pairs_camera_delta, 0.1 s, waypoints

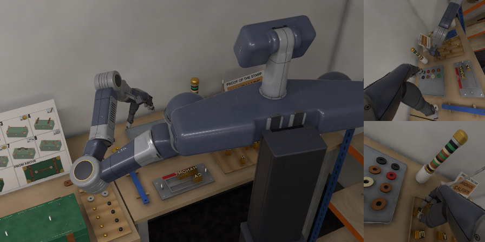R 104 45 1905, -1 75 66, -6 -66 75, 10, tips 15 29 124, 15 65 125, 6 43 74, -10 40 66, -21 39 59. L -146 -16 1594, 0 75 66, -62 52 -59, 96, tips 15 12 123, 21 -106 124, 4 -106 125, -13 -107 122, -28 -104 102. Base. Camera 2147, 0 -75 -66

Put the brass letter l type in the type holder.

R: position x=+0 y=+6 z=+6 rotation rx=+0.1 ry=-0.4 rz=-0.5 grip=-1 thumb thumb_x=+1 thumb_y=+0 thumb_z=+0 index index_x=+0 index_y=+0 index_z=+0 middle middle_x=+0 middle_y=+0 middle_z=+0 ring ring_x=+0 ring_y=+0 ring_z=+0 little little_x=+0 little_y=+0 little_z=+0 | L: position x=+0 y=+0 z=+0 | base forward=+0 left=+0 turn_left=+0.0
